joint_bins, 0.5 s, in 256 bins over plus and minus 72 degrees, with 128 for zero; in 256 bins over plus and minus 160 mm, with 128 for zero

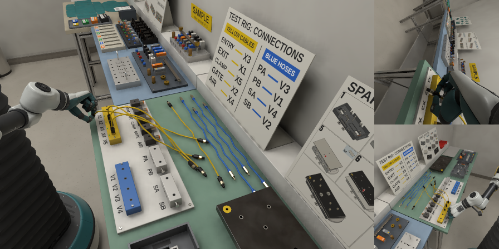R joints -54 40 125 -31 -34 25, 246 -373 899, 27 -52 -81, 91 41 3, 1, tips 18 36 106, 19 58 108, 7 45 62, -10 43 56, -22 41 51. Torso joints 446. Base. Camera -311 -964 1480, 71 29 -64, 38 -92 0

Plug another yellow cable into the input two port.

153 81 118 67 128 110 1 128 128 128 128 128 128 128 128 128 128 128 128 128 128 128 128 128 128 128
